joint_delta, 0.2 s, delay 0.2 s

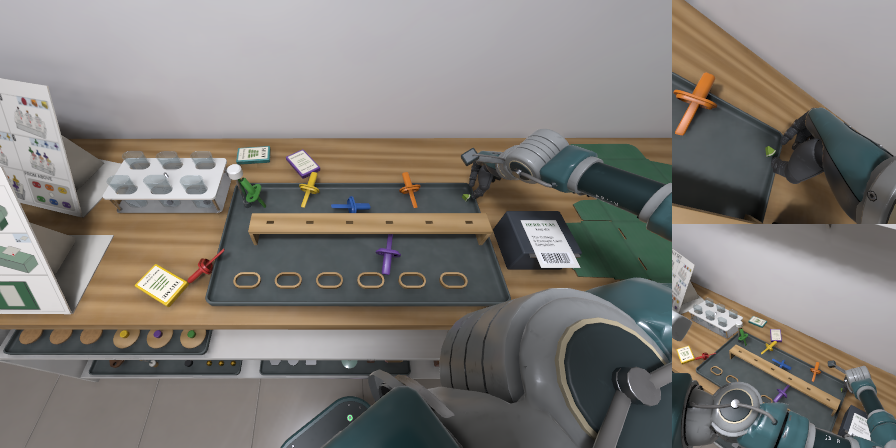R joints 102 114 -121 103 -127 43 -133, 328 -607 931, 0 1 -100, 77 -64 0, 13, tips 16 27 124, 15 66 125, 7 43 74, -10 40 66, -22 39 59. Torso joints 766. Base. Head -34 54. Camera 110 -48 1477, 48 -33 -82, -57 -82 0

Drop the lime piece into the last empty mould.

R500494486493491488512501t500499501i500500500m500500500r500500500l500500500 B500500500
